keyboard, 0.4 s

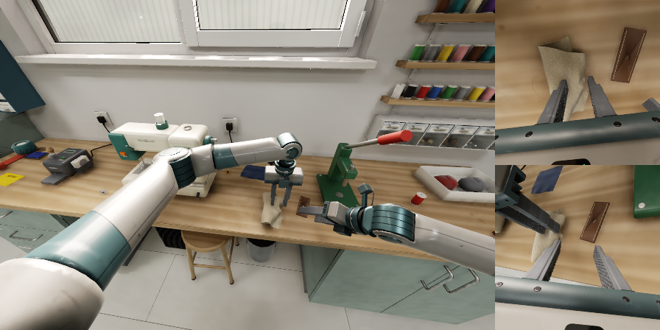R 226 520 386, -38 70 60, 84 53 -9, 64. L 126 539 461, 0 100 0, 99 0 -11, 38. Base. Camera 588, 0 61 80, 100 0 0

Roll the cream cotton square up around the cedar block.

L> d2 f1 s29 z3
